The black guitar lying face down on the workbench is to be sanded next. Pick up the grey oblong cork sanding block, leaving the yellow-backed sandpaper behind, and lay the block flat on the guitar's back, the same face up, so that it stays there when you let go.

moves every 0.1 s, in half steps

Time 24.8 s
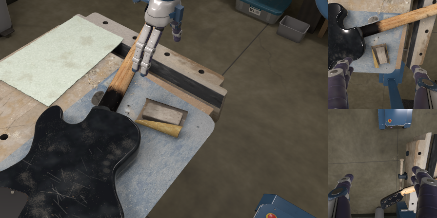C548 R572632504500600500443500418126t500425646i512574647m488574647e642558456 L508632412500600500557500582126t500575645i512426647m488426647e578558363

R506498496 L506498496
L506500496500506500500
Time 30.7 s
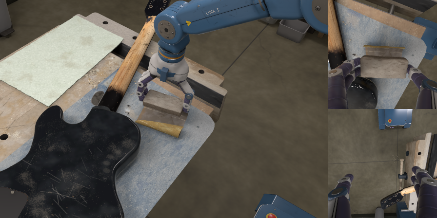C548 R572632504500600500443500418126t500425646i512574647m488574647e642558456 L513664406498600501594502466096t500560646i512447647m488446647e575561364

L490460484
L492482489
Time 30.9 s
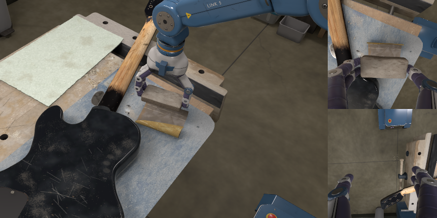C548 R572631504500600500443500418126t500425646i512574647m488574647e642558456 L512660405498600501594502466096t500560646i512447647m488446647e575560362

L498494495
hold
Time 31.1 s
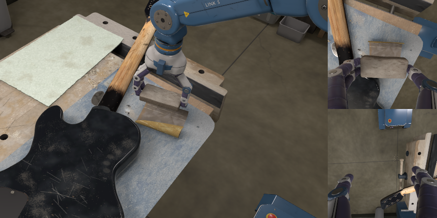C548 R572632504500600500443500418126t500425646i512574647m488574647e642558456 L511659404499600501594501466096t500560646i512447647m488446647e575560362

hold
L491494487500502500500
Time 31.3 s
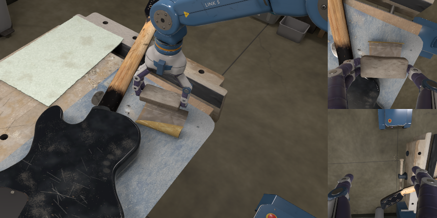C548 R572632504500600500443500418126t500425646i512574647m488574647e642558456 L511659405499600500594501466096t500560646i512447647m488446647e575560362

L475490474500504500500
L452488453500508500500
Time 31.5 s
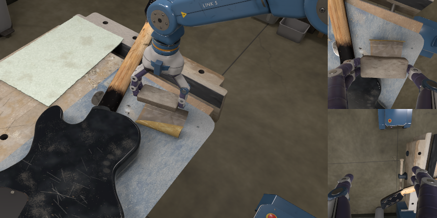C548 R572631505500600500443500418126t500425646i512574647m488574647e642558456 L509658403499600500594501465096t500560646i512447647m488446647e573561360

L434486439500510500500
L424490430500512500500
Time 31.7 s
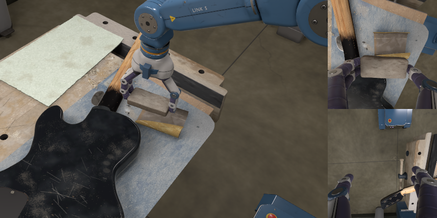C548 R572631504500600500443500418126t500425646i512574647m488574647e642558456 L502657397499600501592501461096t500560646i512447647m488446647e569563356

L424494430499512502500
L432502431497510501500
